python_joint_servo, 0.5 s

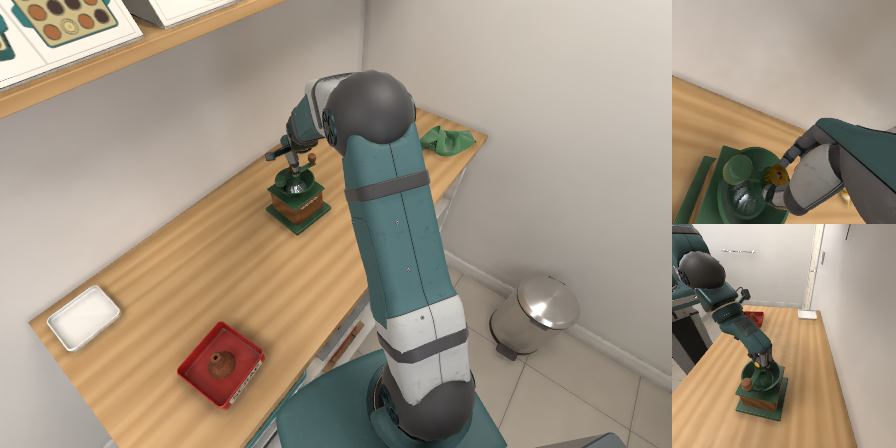R joints 1 37 94 12 0, 701 -1 178, 1 0 -100, 100 -2 1, 15, tips 17 26 124, 15 67 125, 6 45 71. Torso joints 737. Camera 10 145 803, 58 -23 -78, -37 -93 0
arm.servo_j([0.025, 0.644, 1.643, 0.203, -0.001])
arm.gripper.move(0.015)
arm.move_thumb(0.017, 0.026, 0.124)
arm.move_index(0.015, 0.067, 0.125)
arm.move_middle(0.006, 0.045, 0.071)
torso.move(0.737)

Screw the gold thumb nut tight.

arm.gripper.move(0.007)
arm.move_thumb(-0.002, 0.032, 0.124)
arm.move_index(0.033, 0.061, 0.125)
